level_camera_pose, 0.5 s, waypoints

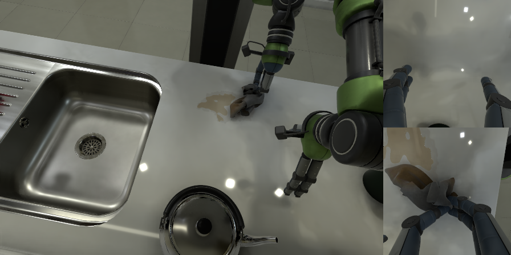R 235 492 444, -3 99 -14, 17 14 98, 0, tips 0 -4 140, 12 8 144, -12 7 144. L 265 466 208, 0 100 0, 17 0 99, 126, tips 0 75 145, 12 -74 147, -12 -74 147. Camera 1410, 6 85 53, 100 -6 0
R559623361497599486517514598000t500500500i500500500m500500500 L566616302500600500517500599126t500500500i500500500m500500500

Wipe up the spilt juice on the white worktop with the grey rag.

R548623365t500517490i500483491m500483491
